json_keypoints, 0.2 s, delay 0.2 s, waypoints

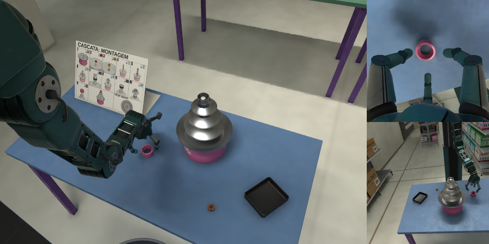R 455 106 793, -1 -1 -100, -86 -51 1, 73, tips 0 -45 152, 39 22 152, -39 23 152. Camera -120 -413 1781, 57 32 -75, 42 -91 -7
{"arm": {"points": [456.4, 107.1, 913.2, 495.2, 130.1, 792.6, 414.9, 82.3, 793.8], "thumb": [0.0, -45.0, 152.4], "index": [39.0, 22.5, 152.4], "middle": [-39.0, 22.5, 152.2]}}

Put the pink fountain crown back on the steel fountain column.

{"arm": {"points": [457.1, 106.0, 906.0, 496.0, 129.1, 785.5, 416.0, 81.5, 786.5], "thumb": [0.0, -44.2, 152.3], "index": [39.5, 22.2, 152.4], "middle": [-38.2, 21.8, 152.2]}}
